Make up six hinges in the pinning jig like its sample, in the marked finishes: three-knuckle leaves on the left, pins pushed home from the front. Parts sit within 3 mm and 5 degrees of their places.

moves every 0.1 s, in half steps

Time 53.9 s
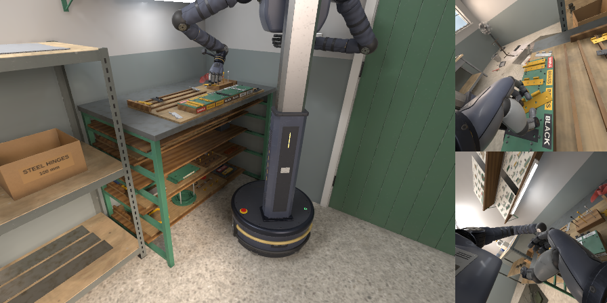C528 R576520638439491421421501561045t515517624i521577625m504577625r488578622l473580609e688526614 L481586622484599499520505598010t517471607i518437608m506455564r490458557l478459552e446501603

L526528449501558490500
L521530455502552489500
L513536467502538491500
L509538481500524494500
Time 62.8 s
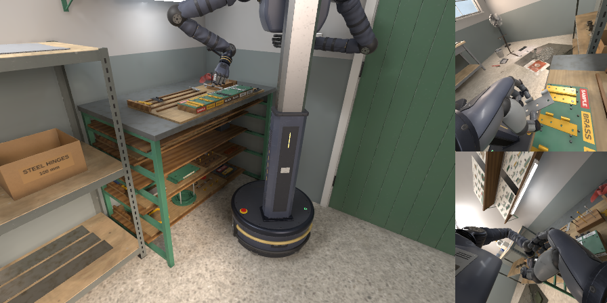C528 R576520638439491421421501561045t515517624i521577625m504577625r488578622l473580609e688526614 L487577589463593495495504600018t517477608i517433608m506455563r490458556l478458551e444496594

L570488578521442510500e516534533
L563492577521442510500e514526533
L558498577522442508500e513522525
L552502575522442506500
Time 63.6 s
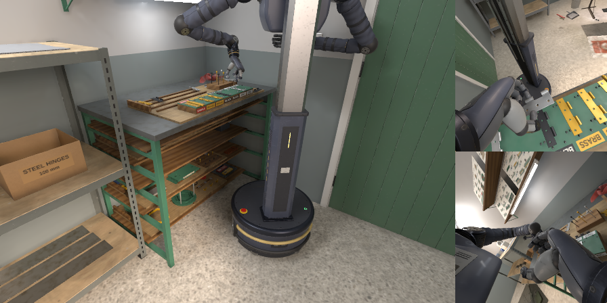C528 R576520638439491421421501561045t515517624i521577625m504577625r488578622l473580609e688526614 L510577622462591486420475554018t517477608i517433608m506455563r490458556l478458551e448505603

L525514562518440497500
L522516559517440496500t501492496i501507498r500499500
L518518556518440495500
L512520553518440495500
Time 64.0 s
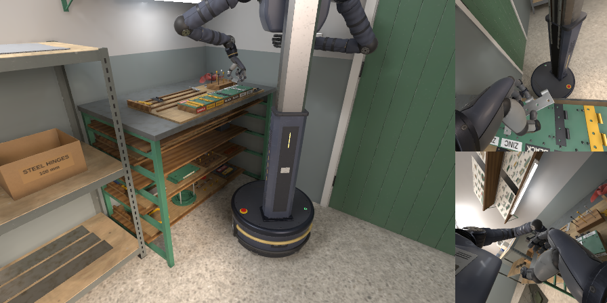C528 R576520638439491421421501561045t515517624i521577625m504577625r488578622l473580609e688526614 L516580635472594482404473509017t517476607i517432608m506455563r490457556l478458551e449506601

L508520549518440492500
L504522544518442492500
L501524538518442492500
L501524533519442490500
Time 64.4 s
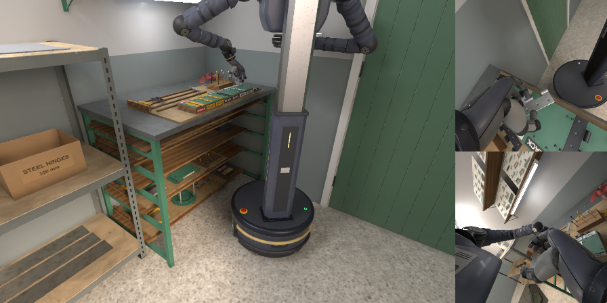C528 R576520638439491421421501561045t515517624i521577625m504577625r488578622l473580609e688526614 L518585646486598484410480462017t517476607i517432608m506455563r490457556l478458551e448506595

L498524527522442490500
L496524520522444490500
L497524513521450492500
L496530507517464493500
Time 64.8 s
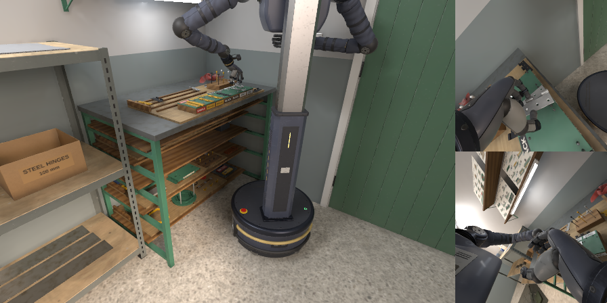C528 R576520638439491421421501561045t515517624i521577625m504577625r488578622l473580609e688526614 L518590652498600495433495426017t517476607i517432608m506455563r490457556l478458551e450509585

L499534502511480496500
L500524500506492500500
L498510499502498501500
hold
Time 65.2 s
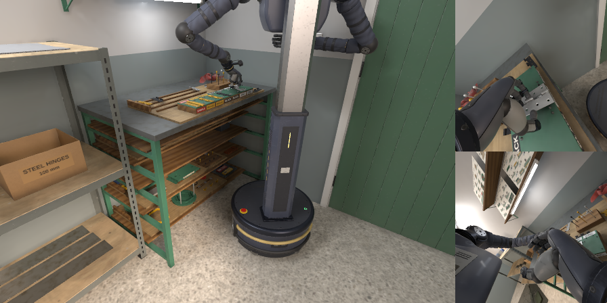C528 R576520638439491421421501561045t515517624i521577625m504577625r488578622l473580609e688526614 L517595652500600500440500420017t518476607i517432608m506455563r490457556l478458551e454513580

hold
L500504500489502485500
L497506503481504473500
L492504509487502481500
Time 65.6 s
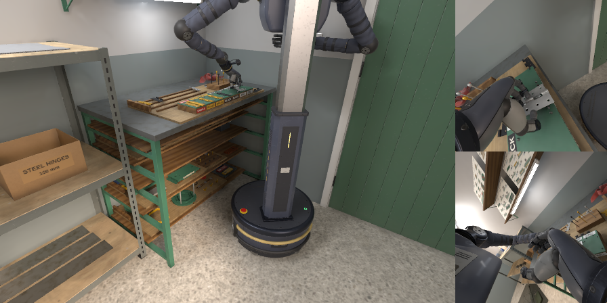C528 R576520638439491421421501561045t515517624i521577625m504577625r488578622l473580609e688526614 L518596652510599493439501421017t518476607i517432608m506455563r490457556l478458551e450509586

L492504506
L497502500498500499500
L497500500
hold
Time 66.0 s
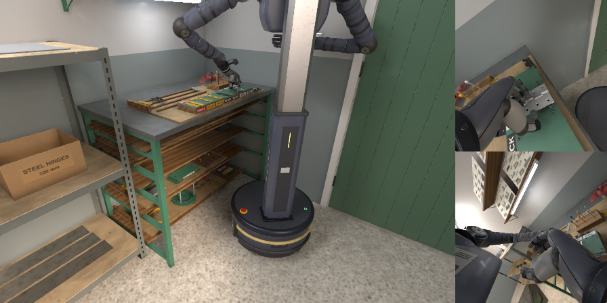C528 R576520638439491421421501561045t515517624i521577625m504577625r488578622l473580609e688526614 L517596653513599490439501421017t518476607i517432608m506455563r490457556l478458551e449508588

L499502502
L500504500497500497500
hold
L501502498495500496500
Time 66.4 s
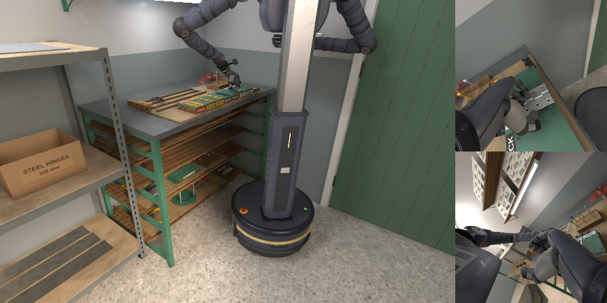C528 R576520638439491421421501561045t515517624i521577625m504577625r488578622l473580609e688526614 L517597653514598489439500421017t518476607i517432608m506455563r490457556l478458551e449508589

L501504498495500493500
hold
Lt499493497
hold
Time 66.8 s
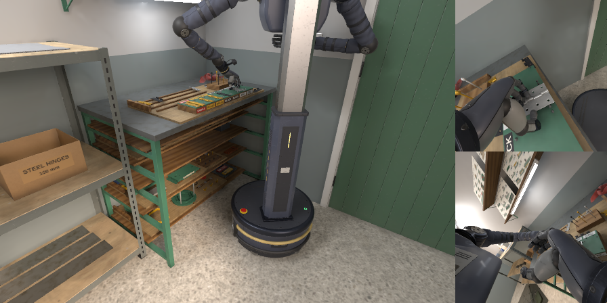C528 R576520638439491421421501561045t515517624i521577625m504577625r488578622l473580609e688526614 L517597653517598487439500421017t517476607i517432608m506455563r490457556l478458551e449507591

hold
L500502500498500499500
L500504500495498496500
L502506501
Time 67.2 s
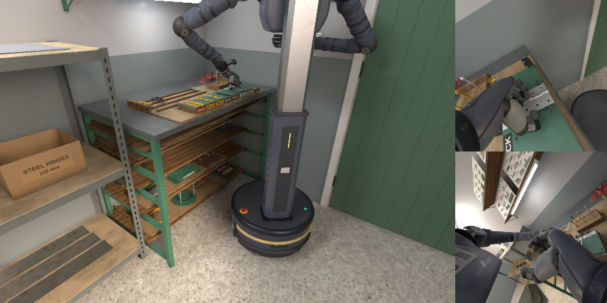C528 R576520638439491421421501561045t515517624i521577625m504577625r488578622l473580609e688526614 L517598652519597486440500420017t517476607i517432608m506455563r490457556l478458551e449507591

L500504503500500497500
L500502500500500497500
hold
hold
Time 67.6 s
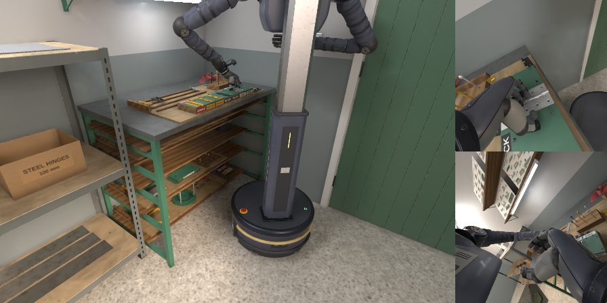C528 R576520638439491421421501561045t515517624i521577625m504577625r488578622l473580609e688526614 L517598653520597485440501420017t517476607i517432608m506455563r490457556l478458551e449507592

L498500499t500495498i501506498
Lt500498499i500502499
L500498500t500501500i500499500
L500496500t500503500i500498500
L500494500t500504500i500497500
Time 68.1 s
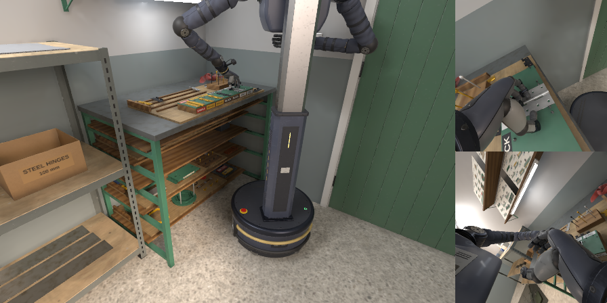C528 R576520638439491421421501561045t515517624i521577625m504577625r488578622l473580609e688526614 L517598653520597485440501420020t517478607i517431608m506455563r490457556l478458551e449507592

L500492500t499506500i499493500m500500502r500501501l500501501
L500480500t499505500i499492500m500501506r500500503
L498470499500496500500i499494499r500501504l501502505
L494470500499482502500i500498499m500500506r500503504l501501504
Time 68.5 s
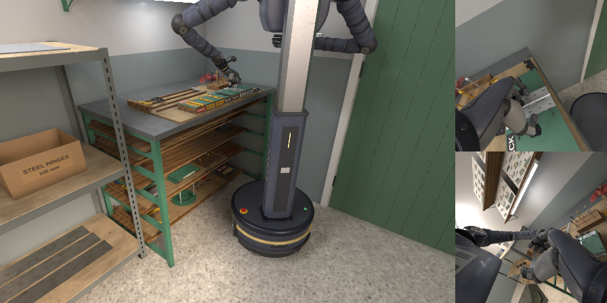C528 R576520638439491421421501561045t515517624i521577625m504577625r488578622l473580609e688526614 L517594653520597486441501419028t516483607i516423608m506456568r490458559l478460553e447505591

L487474502500468503500m500500506r500502506l501502504e504502450
L476476500502452504500m500500505l501502503e517516419
L466476497502440504500l501501503
L454476495502432507500r500500502
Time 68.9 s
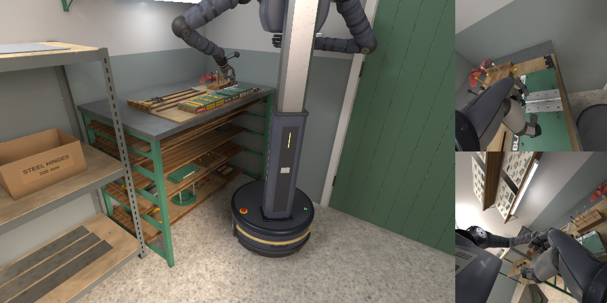C528 R576520638439491421421501561045t515517624i521577625m504577625r488578622l473580609e688526614 L511587653522597495477500403029t516483607i516423608m506456574r490460564l479462558e451507575

L443478492502430507500m500500501r500500502
L433482489500430506500l500499501
L428484485500430506500
L421484481499428507500
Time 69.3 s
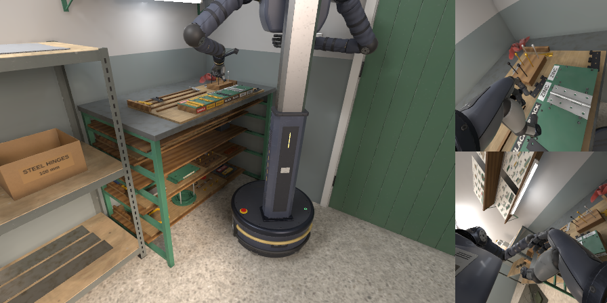C528 R576520638439491421421501561045t515517624i521577625m504577625r488578622l473580609e688526614 L495583651518598506531501405029t516483607i516423608m506456574r490460566l479461559e467514552

L413486477499428507500
L409488473500430506500
L404492469499430504500
L399496467499430504500
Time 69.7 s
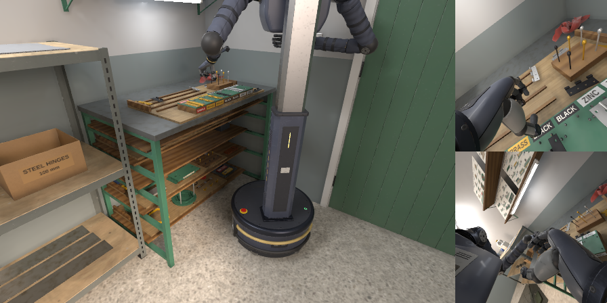C528 R576520638439491421421501561045t515517624i521577625m504577625r488578622l473580609e688526614 L474580644509599513575502434029t516483607i516423608m506456574r490460566l479461559e486521542

L394498466500432503500e557534505
L393502465500432503500e541534517
L393506462499432502500e532538530
L392510459497434500500e523540541
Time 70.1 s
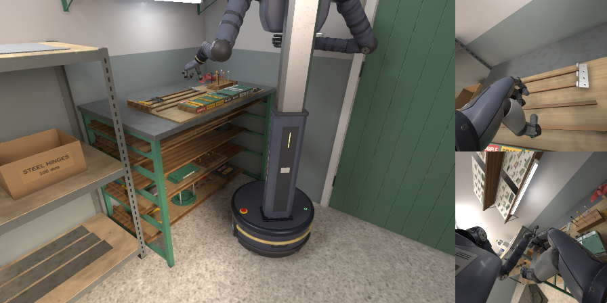C528 R576520638439491421421501561045t515517624i521577625m504577625r488578622l473580609e688526614 L449580636500599515598504481029t516483607i516423608m506456574r490460566l479461559e496528544

L394514457497436500500e510538549
L394518457497436500500e499536555
L397522457498434499500e490534563
L398528456498434496500e479530569
